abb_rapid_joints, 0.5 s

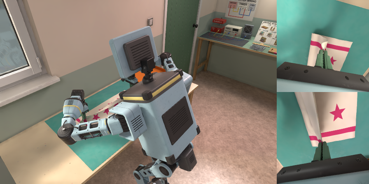R joints 124 47 -106 105 -86 80 -33, 491 -236 107, -3 0 -100, 100 0 -3, 3. L joints 94 49 -64 104 80 -103 -40, 495 273 120, -3 0 -100, 100 -1 -3, 3. Torso joints 414. Base. Camera -519 757 1091, 56 -59 -58, -74 -67 -2
T_ROB_R: MoveAbsJ [123.7,46.8,-105.7,105.2,-86.0,79.8,-32.7], vmax, fine, tool0;
T_ROB_R: g_MoveTo 2.7;
T_ROB_L: MoveAbsJ [93.9,49.4,-63.9,104.3,79.5,-103.2,-39.9], vmax, fine, tool0;
T_ROB_L: g_MoveTo 2.6;
Set_torso [413.9];
Set_base [0.0,0.0,0.0];

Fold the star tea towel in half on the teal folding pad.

T_ROB_R: MoveAbsJ [121.3,42.6,-105.1,94.7,-83.0,81.1,-39.0], vmax, fine, tool0;
T_ROB_R: g_MoveTo 4.3;
T_ROB_L: MoveAbsJ [95.4,42.4,-65.4,90.2,78.1,-103.7,-46.7], vmax, fine, tool0;
T_ROB_L: g_MoveTo 4.2;
Set_base [0.1,0.0,0.0];
